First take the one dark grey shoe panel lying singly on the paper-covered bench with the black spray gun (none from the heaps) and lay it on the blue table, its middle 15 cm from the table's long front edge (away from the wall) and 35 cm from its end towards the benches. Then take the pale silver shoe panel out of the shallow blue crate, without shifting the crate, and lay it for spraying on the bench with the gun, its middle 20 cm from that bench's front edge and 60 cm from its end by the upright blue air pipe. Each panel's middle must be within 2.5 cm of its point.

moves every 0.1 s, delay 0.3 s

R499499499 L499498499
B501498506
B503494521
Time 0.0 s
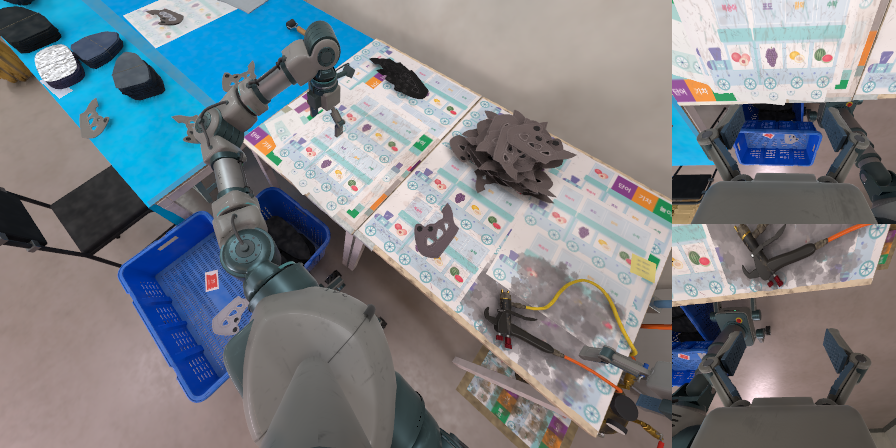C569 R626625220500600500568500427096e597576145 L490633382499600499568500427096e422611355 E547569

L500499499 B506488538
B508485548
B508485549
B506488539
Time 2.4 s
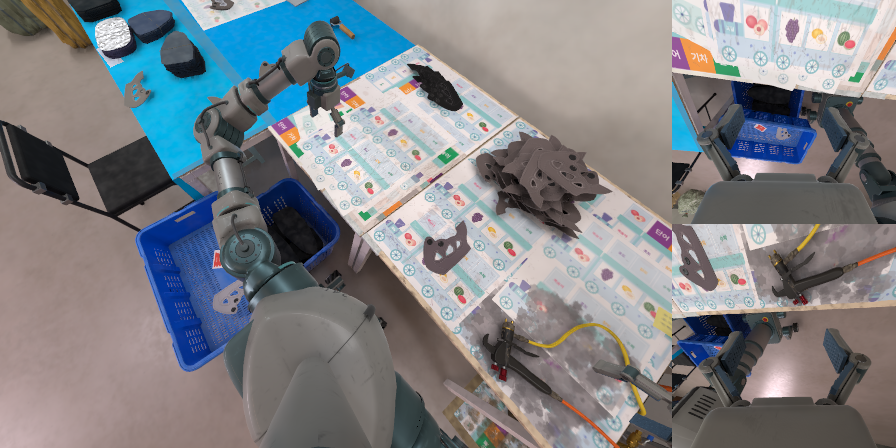C569 R626626213484597518548524415096e596587136 L490633382499600499568500427096e422611355 E547569

R491508510512507520500
R488507517512504521500e509543509 Le502500500
R485505523512501522500e513550517
R483500531511498522500e517549528
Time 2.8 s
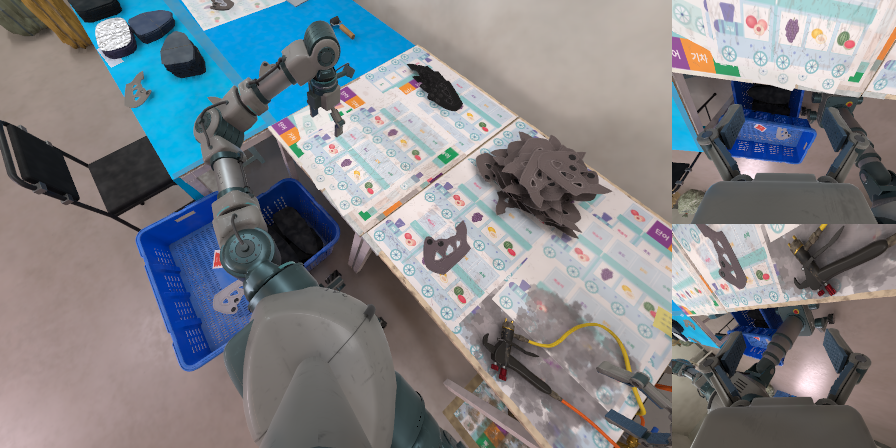C569 R625630214465585539526549416096e596605132 L490633382499600499568500427096e422611355 E547569

R481496538510495521500e519543536
R479494545508491519500e522537546
R482499553507488514500e523531555
R488514564506488505500e522524563
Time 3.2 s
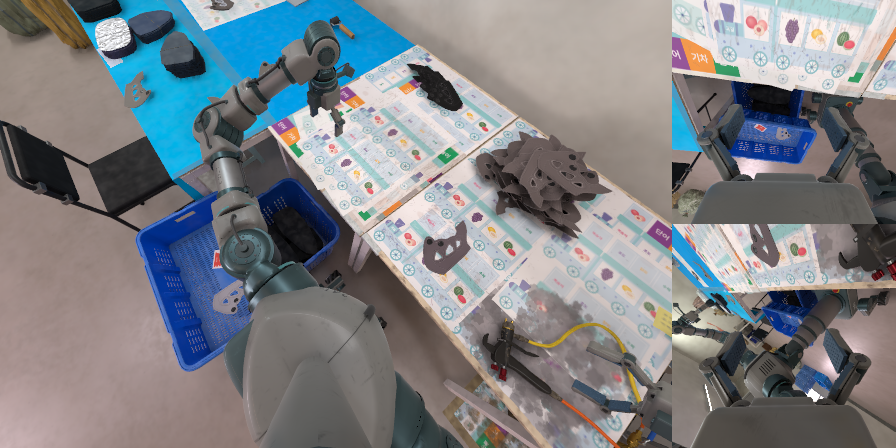C569 R619632225441562551506567426096e601623138 L490633382499600499568500427096e422611355 E547569

R492531572505488496500e519516567
R491541575504487488500e515508569
R489543574502487483500e511501569
R487541570501486479500e507493567
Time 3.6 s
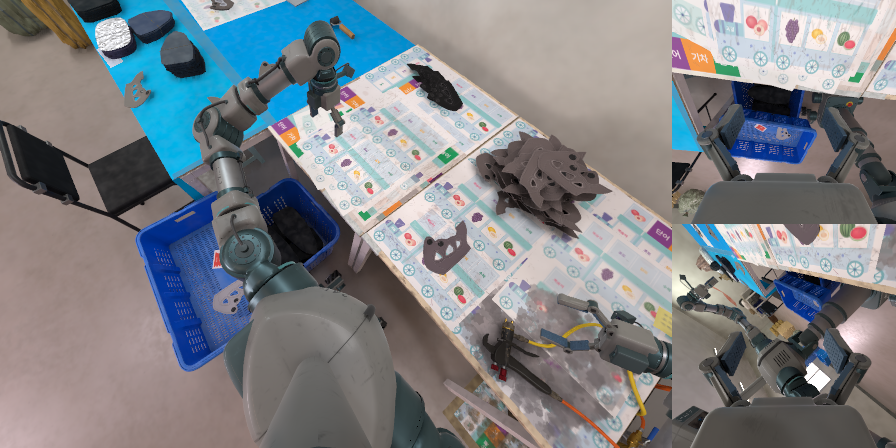C569 R613635250424548544508574433096e610636160 L490633382499600499568500427096e422611355 E547569

R486537563501485476500e503487564
R488532555501484474500e499482560
R491528548500484473500e496477557
R496522541499484473500e492475552
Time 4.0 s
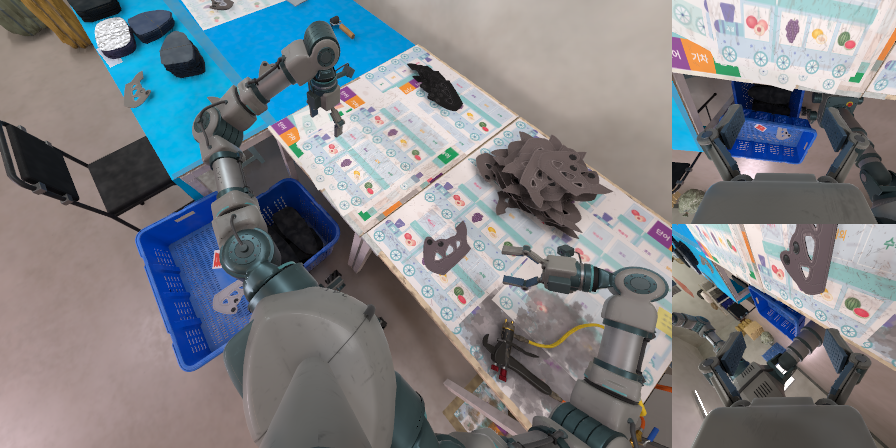C569 R608653281429564528540570440096e616636190 L490633381499600499568500427096e422610354 E547569

R501516535499484473500e490474547
R505510529499485474500e488476541
R509506524499486475500e487478536 L500498498
R511501520499487477500e487478531
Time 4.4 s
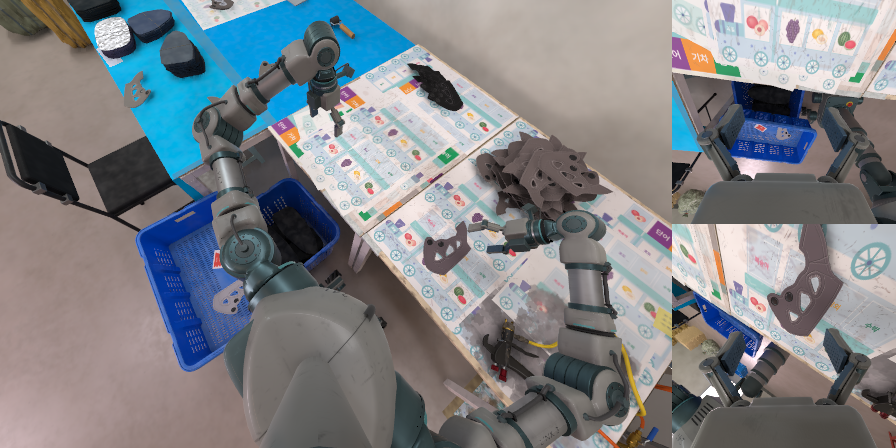C569 R605664301452587512575547455096e614627214 L490633381499600499568500427096e422611354 E547569

R511499516499489480500e488481526
R510496513499491484500e489485520
R509495509499494488500e490489516
R506496505499496491500e492493512
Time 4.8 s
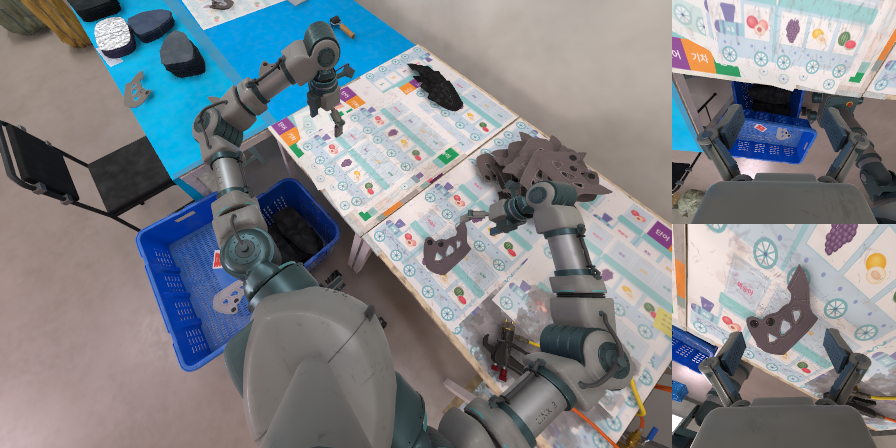C569 R608667312483599502594517472096e610617229 L490633381499600499568500427096e422610354 E547569

R504497502500498495500
hold
hold
hold
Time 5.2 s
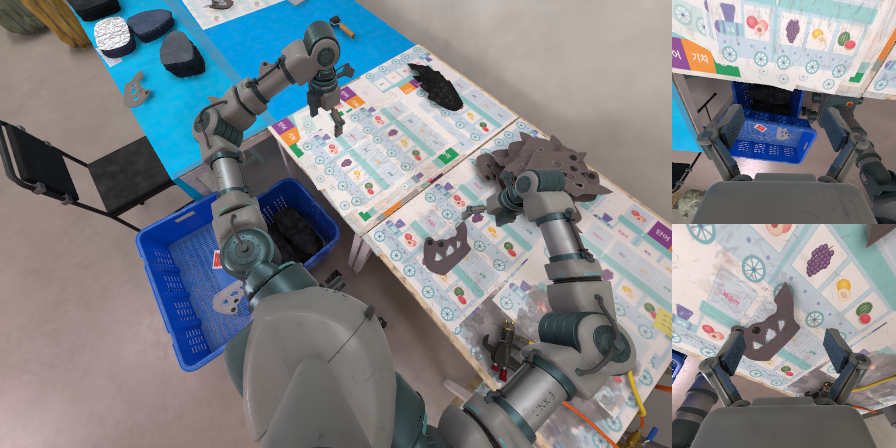C569 R611666316499600499598501480096e606611235 L490633381499600499568500427096e422610353 E547569

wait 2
R499498498
R499497497
hold
R499498498
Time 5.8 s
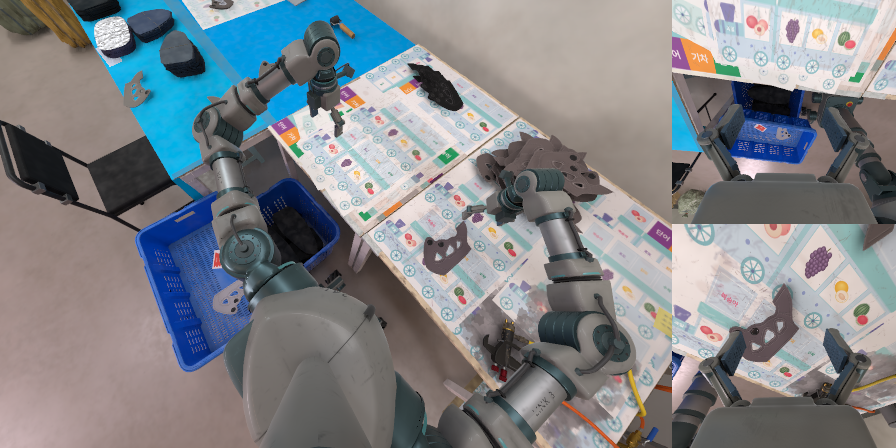C569 R611665316500600500598500480096e606611235 L490633381499600499568500427096e422610353 E547569

hold
hold
R499512500500500499491
R499526501500500499479
R499536501
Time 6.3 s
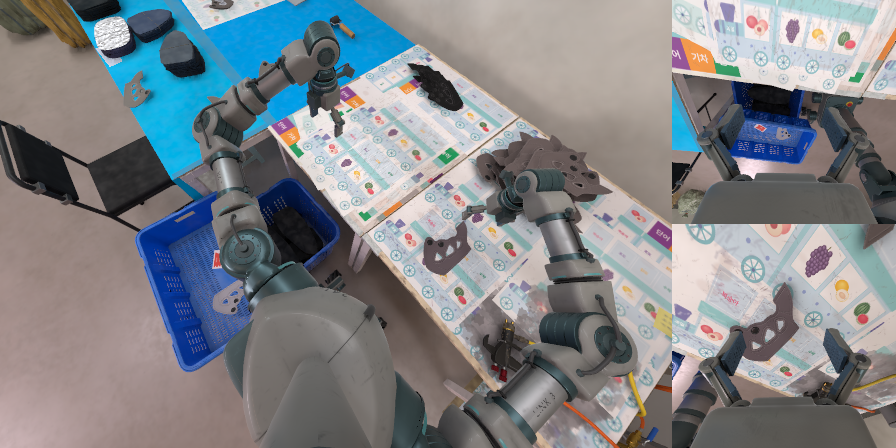C569 R611665316499600500598500480096e606611235 L490633381499600499568500427096e422610353 E547569

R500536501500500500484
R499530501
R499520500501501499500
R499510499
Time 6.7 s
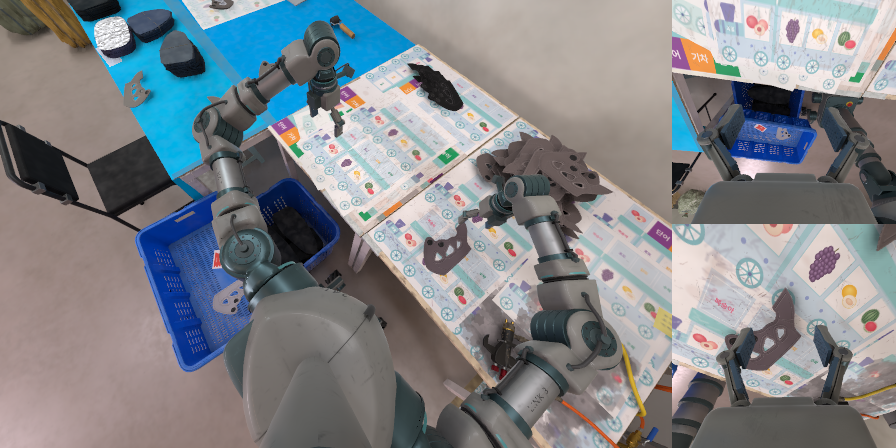C569 R611675317500600500598500480075e605616236 L490633381499600499568500427096e422610353 E547569

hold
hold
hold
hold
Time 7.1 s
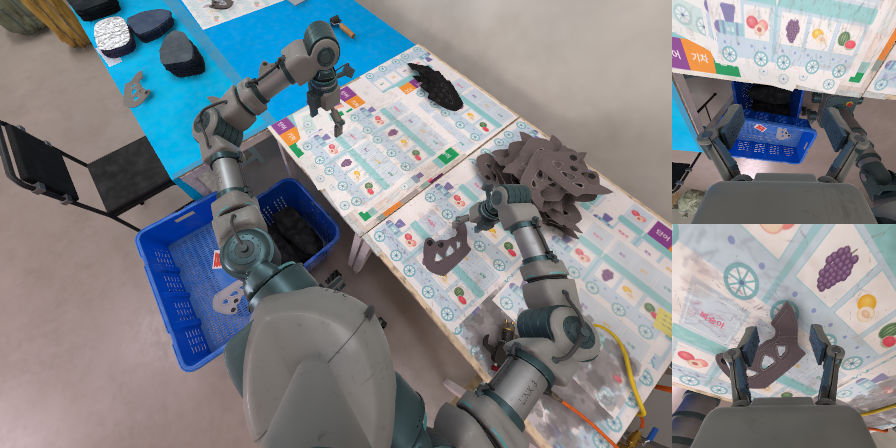C569 R610685317501600500598499479066e604621237 L490633381499600499568500427096e422610353 E547569

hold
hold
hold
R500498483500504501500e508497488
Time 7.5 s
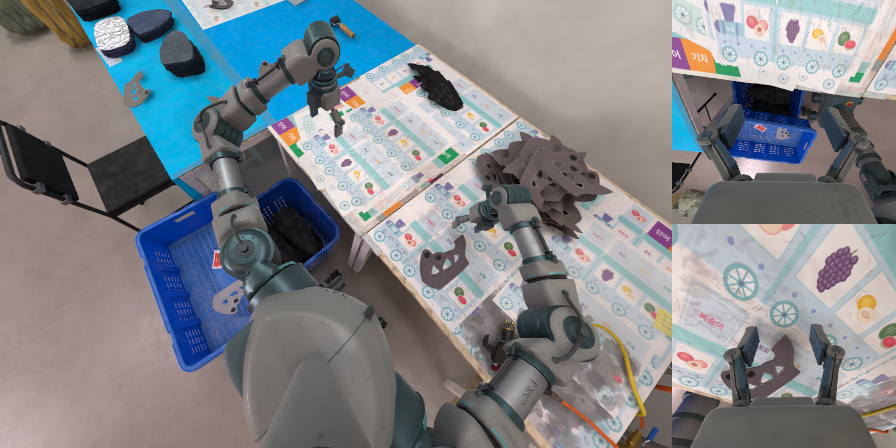C569 R611685317501600500598499479066e604621237 L490633381499600499568500427096e422610353 E547569

R500498469500508501500
R500499474
R499499489500503501500
hold
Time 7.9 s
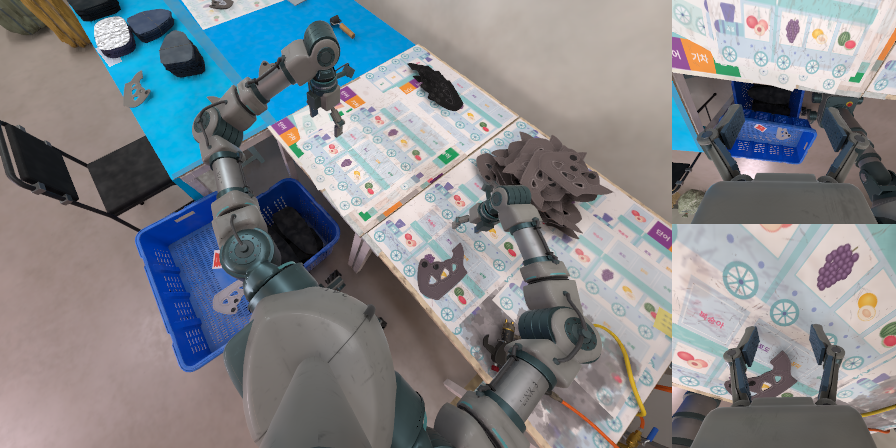C569 R611685315500600500597500477066e606621234 L490633381499600499568500427096e422610353 E547569

R500499500500500500500
hold
R499498496
R496498488
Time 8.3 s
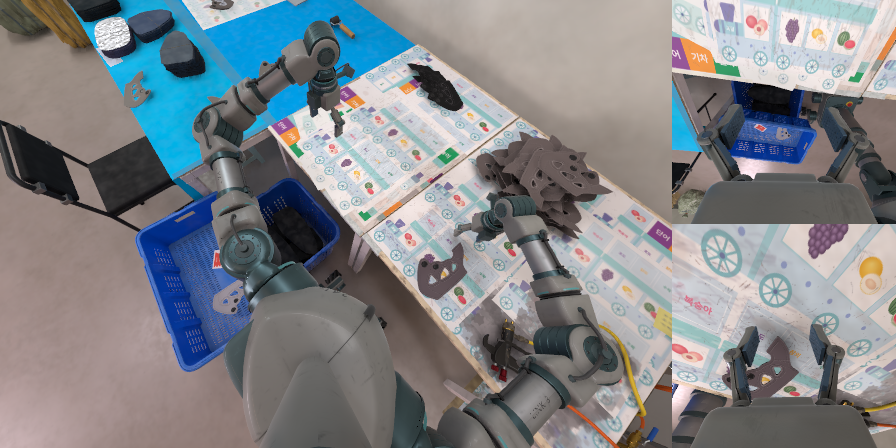C569 R610685309500600500596500471066e609620229 L490633381499600499568500427096e422610354 E547569

R493498480500499500500
R492499479500498500500
R493499484500498500500
R496499491
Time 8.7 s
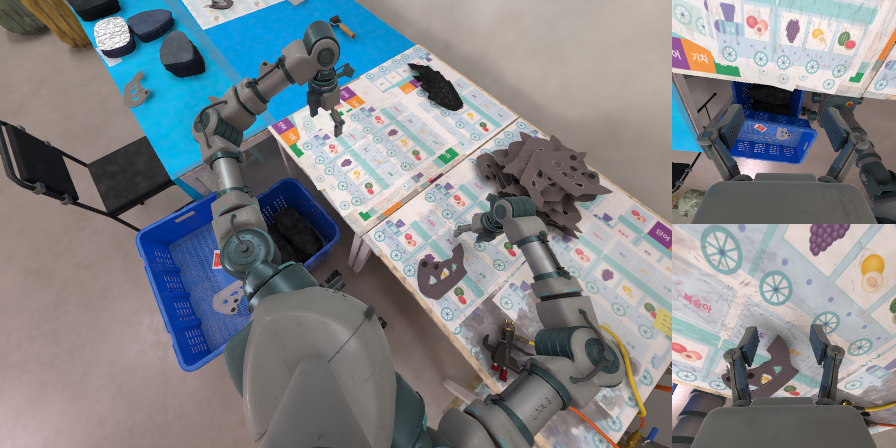C569 R610685307500600500596500472066e610620227 L490633381499600499568500427096e422610353 E547569

hold
hold
hold
R494498489500498500500
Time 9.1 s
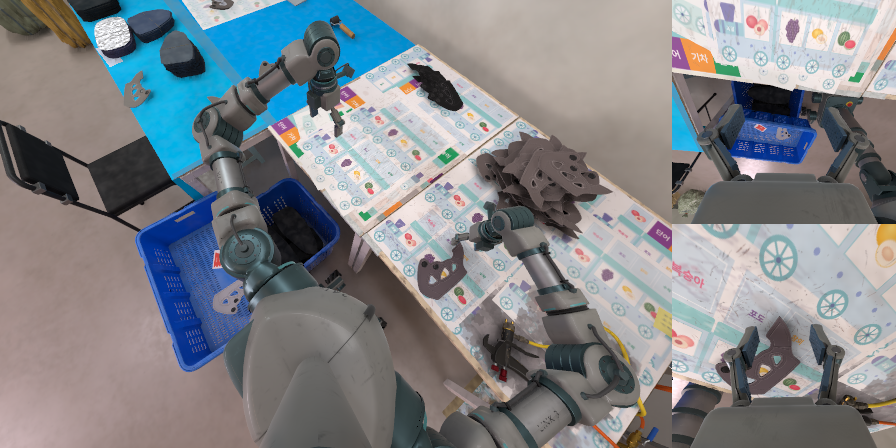C569 R607685301501600501597500474066e613621221 L490633381499600499568500427096e422610354 E547569

R489498482
R491498485500499501500
hold
hold
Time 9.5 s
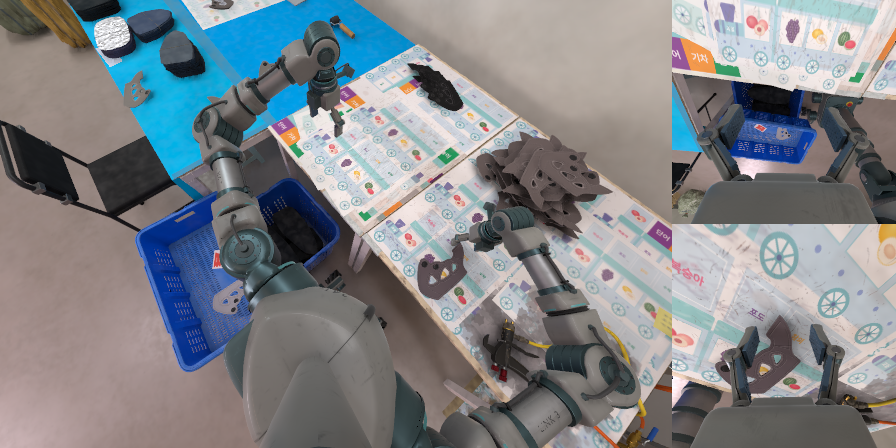C569 R606685300500600500597500475066e613620219 L490633381499600499568500427096e422610353 E547569

hold
hold
hold
R500501499500499499500
